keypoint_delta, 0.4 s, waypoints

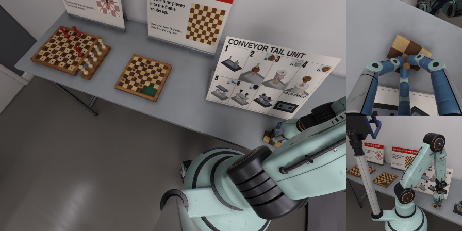R 473 664 157, 0 100 0, -86 1 51, 9, tips 0 -9 146, 13 7 146, -12 7 146. Base. Head -5 69. Camera 695, 0 93 36, 100 0 0

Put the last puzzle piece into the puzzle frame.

R500482501493500504508500495t500508495i487493493m513493493 B500500500
